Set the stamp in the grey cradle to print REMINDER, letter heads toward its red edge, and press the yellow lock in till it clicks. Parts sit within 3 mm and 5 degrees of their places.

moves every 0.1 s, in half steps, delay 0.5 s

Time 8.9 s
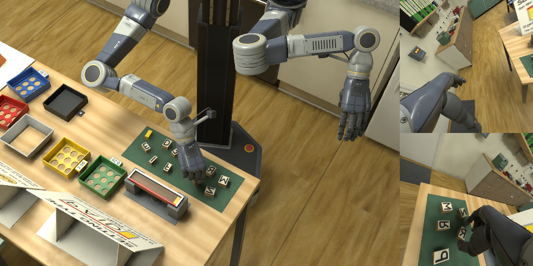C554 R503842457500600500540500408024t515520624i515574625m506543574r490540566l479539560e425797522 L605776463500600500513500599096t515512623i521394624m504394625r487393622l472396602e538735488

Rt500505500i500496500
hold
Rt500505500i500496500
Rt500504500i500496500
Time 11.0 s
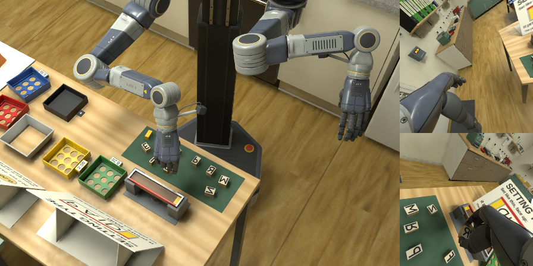C554 R480822453501600506493506400013t515528624i516567625m506543566r490540559l479540553e418789522 L605776463500600500513500599096t515512623i521394624m504394625r487393622l472396602e538735488

R475500498502516501500m500501499r500502499
R489498498
R497498501500502500500
hold
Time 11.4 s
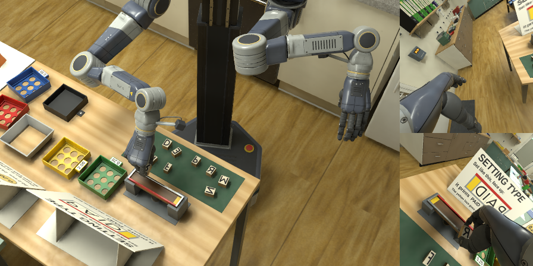C554 R461821451505599510456512411013t515528624i516567625m506544564r490541557l478541551e416789524 L605776463500600500513500599096t515512623i521394624m504394625r487393622l472396602e538735488

hold
hold
R503506499
R505512496501500503500
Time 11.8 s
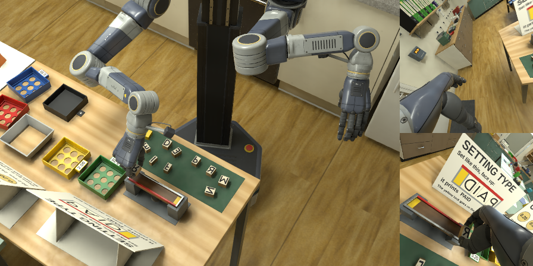C554 R456821450506599511447512416014t515528624i516567625m506545562r490543556l478542551e416789524 L605776463500600500513500599096t515512623i521394624m504394625r487393622l472396602e538735488

R506518499
R502518501e503502499
R497512501e497498501
R494504498
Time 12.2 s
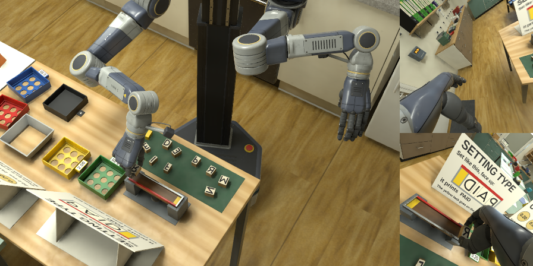C554 R457822450506599511447512416014t515528624i516567625m506545562r490543556l478542551e417789524 L605776463500600500513500599096t515512623i521394624m504394625r487393622l472396602e538735488

R496502502496500502500
R497504508490500505500
R500506512486500508500
R500504512486500510500
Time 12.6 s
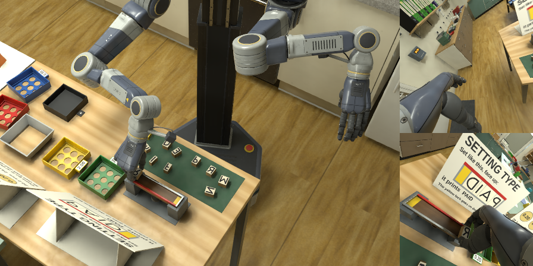C554 R457826449505599511447512416014t515528624i516567625m506545562r490543556l478542551e417789523 L605776463500600500513500599096t515512623i521394624m504394625r487393622l472396602e538735488

R499502509491500506500
R501500506
hold
hold
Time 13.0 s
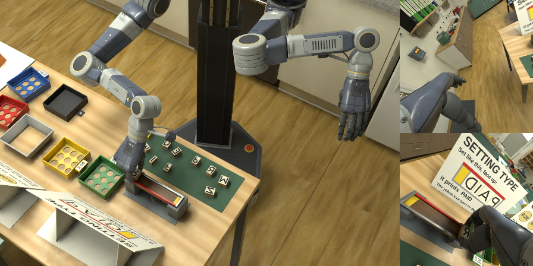C554 R456827450502600505446505416014t515528624i516568625m506545562r490543556l478542551e416791526 L605776463500600500513500599096t515512623i521394624m504394625r487393622l472396602e539735488

R501500503t501506498i501493498
Rt500499500i500499500
Rt500498500i500501500
R501498503t500497500i500502500
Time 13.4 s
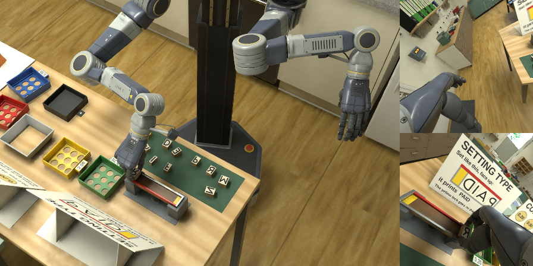C554 R456827450499600501446500416013t516528624i516568625m506545562r490543556l478542551e416792527 L605776463500600500513500599096t515512623i521394624m504394625r487393622l472396602e539735488

R501496503t500496500i500503500
R501494503t500495500i500504500m500499503r500499502l500499501
R501486503t500496500m500499506r500500504l501498505
R501480503i500501500r500499504l500499504
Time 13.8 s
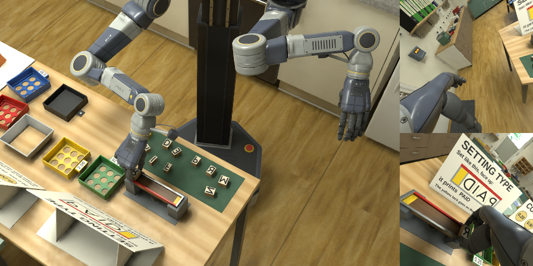C554 R456827450499600501446500416016t516527624i516569626m506545562r490543556l478542551e416792527 L605776463500600500513500599096t515512623i521394624m504394625r487393622l472396602e539735488

R501478506500496500500m500500506r500497504l501498504
R505478515500486500500m500500506r500498504l500499504
R505484541500464500500m500499505r500499505l501499504e469496542
R508494569500440500500e453504579
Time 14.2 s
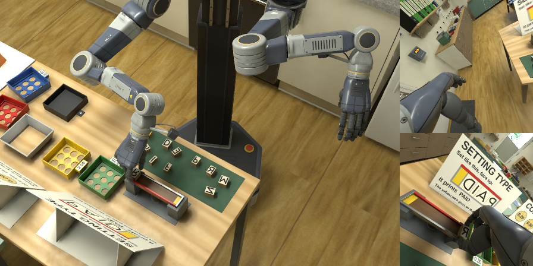C554 R456826450499600501446500416022t516522624i516574626m506544565r490542558l478540552e416792527 L605776463500600500513500599096t515512623i521394624m504394625r487393622l472396602e538735488

R510502596501418498500m500500501e443506616
R512508609501406498500r500500501e445500636 L500498504
R514522606499406497500e461492634
R515540592499416497500
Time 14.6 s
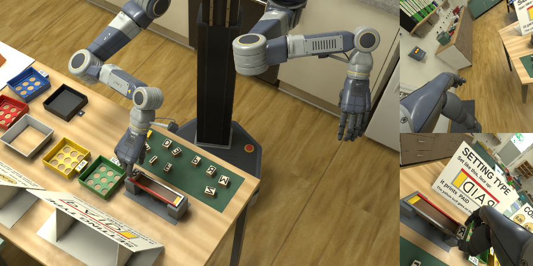C554 R456822454499600501458500409023t516521624i516574626m506544573r490540564l479539558e412790531 L605776463500600500513500599096t515512623i521394624m504394625r487393622l472396602e538735488

R513552570501436498500
R509556546501456498500
R506546525501476498500
R502532511501490498500
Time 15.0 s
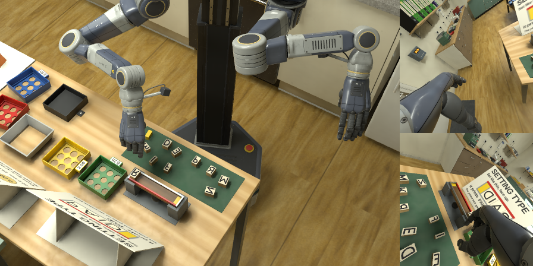C554 R459825476499600500523500403023t516521624i516574626m506544574r490540566l479539559e401790558 L605776463500600500513500599096t515512623i521394624m504394625r487393622l472396602e539735488

R502518504
R501508503
hold
hold
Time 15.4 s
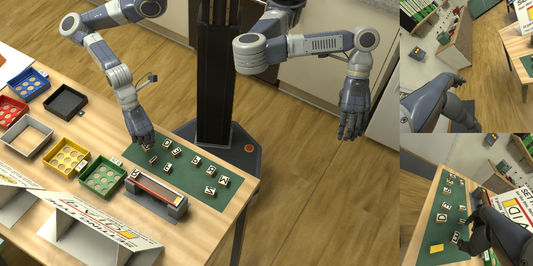C554 R461836487500600500556500417023t516521624i516574626m506544574r490540566l479539559e400790571 L605776463500600500513500599096t515512623i521394624m504394625r487393622l472396602e538735488

hold
R497504501
R494508501500498500500
R494516501
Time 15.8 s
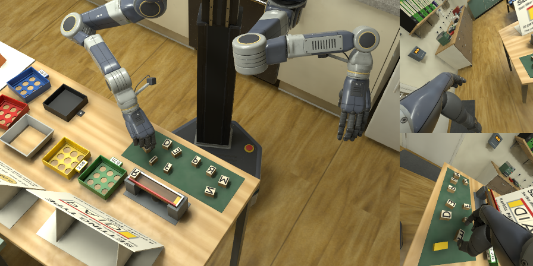C554 R461838487500600500557500418023t516521624i516574626m506544574r490540566l479539559e401791572 L605776463500600500513500599096t515512623i521394624m504394625r487393622l472396602e538735488

R494522501
R499524502
R502522501
R502514501
hold
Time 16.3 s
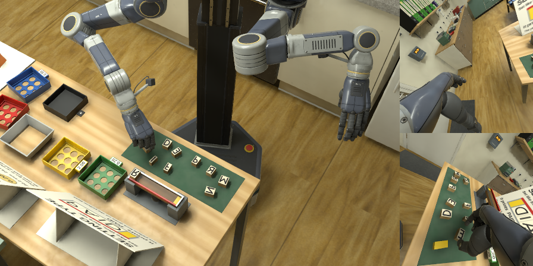C554 R460840487500600500558500418023t516521624i516574626m506544574r490540566l479539559e401791573 L605776463500600500513500599096t515512623i521394624m504394625r487393622l472396602e538735488

hold
hold
Rt499504501i499495500
hold
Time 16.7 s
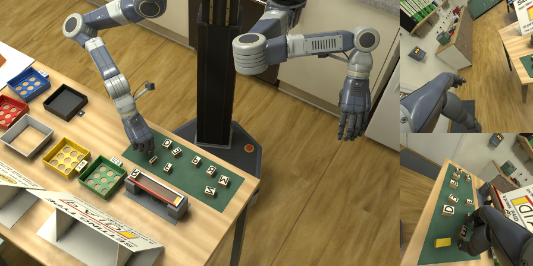C554 R460845487500600500558500418023t516521624i516574626m506544574r490540566l479539559e402793574 L605776463500600500513500599096t515512623i521394624m504394625r487393622l472396602e538735488

Rt500504500i500494500
Rt500506500i500494500
Rt500506500i500494500
Rt500503499i500496499
R501500503t501508497i502491497m500500499r500500499l500501499
Rt501513496i502486496m500500497r500500497l500500498
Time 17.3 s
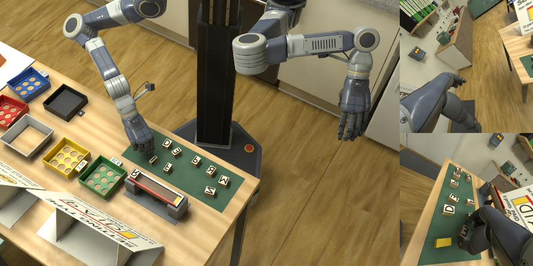C554 R460845487500600500558500418018t515524625i515570626m506544574r490540566l479539559e402793574 L605776463500600500513500599096t515512623i521394624m504394625r487393622l472396602e538735488

R501492503t501515496i502486496l501500497
R501478503m500500497r500500497l501500497
R501460498500502500500m500500497r500500497
R503442492502508501500m500500497r500500497l500500498
